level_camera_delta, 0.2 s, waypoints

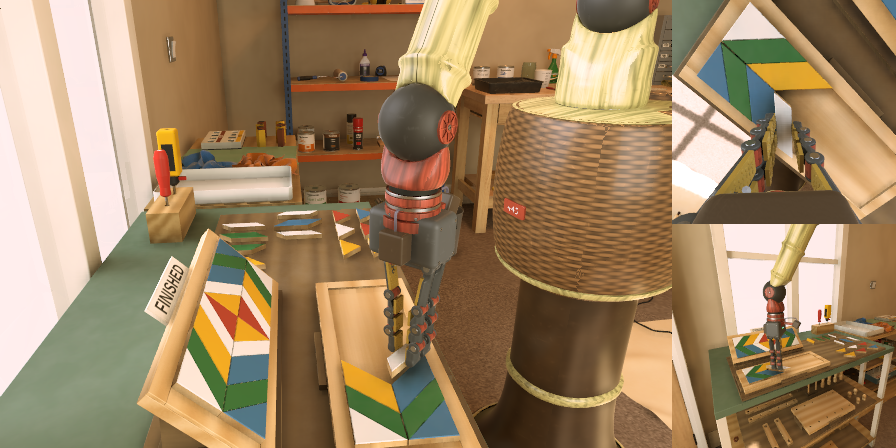R 86 376 545, 0 100 0, -78 0 63, 20. Base. Camera 445, 0 37 93, 100 1 0

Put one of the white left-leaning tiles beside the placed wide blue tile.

R499501502500500500492 B500500500
